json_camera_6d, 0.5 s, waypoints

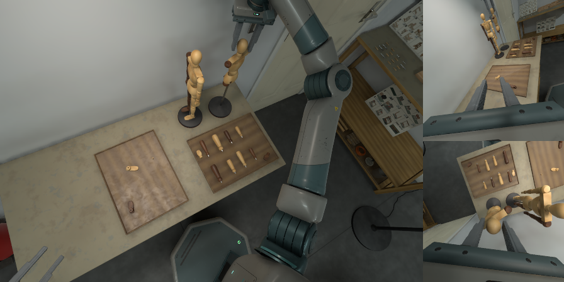R 111 -344 769, -14 35 93, -99 -2 -14, 50. L -439 314 574, 28 -60 75, 77 61 19, 38. Base. Camera 1028, 14 -35 -93
{"right": {"position": [0.111, -0.344, 0.769], "rotation": [0.032, 0.938, -0.346, -0.990, -0.019, -0.143], "gripper": 0.050}, "left": {"position": [-0.439, 0.314, 0.574], "rotation": [0.569, -0.524, -0.634, 0.772, 0.605, 0.194], "gripper": 0.038}, "base": [0.000, 0.000, 0.000]}

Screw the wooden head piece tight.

{"right": {"position": [0.111, -0.344, 0.770], "rotation": [0.538, 0.813, -0.225, -0.832, 0.468, -0.300], "gripper": 0.050}, "left": {"position": [-0.439, 0.315, 0.574], "rotation": [0.567, -0.517, -0.641, 0.773, 0.603, 0.198], "gripper": 0.038}, "base": [0.000, 0.000, 0.000]}
